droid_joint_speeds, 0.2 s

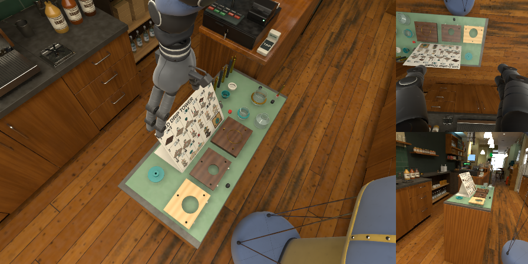R joints 122 7 -106 82 -84 33 72, 796 95 1451, 0 0 -100, 0 100 0, 152, tips 0 -92 177, 15 90 178, -15 90 178. Torso joints 924. Base. Camera 593 352 1910, 21 -43 -88, -82 -56 8

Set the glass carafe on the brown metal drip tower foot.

[0.00, 0.01, 0.00, 0.01, 0.01, 0.00, 0.00, 0.00, 0.000, 0.000, 0.000, 0.000, 0.000, 0.000, 0.000, 0.000, 0.000, 0.000, 0.000, 0.000, 0.00]
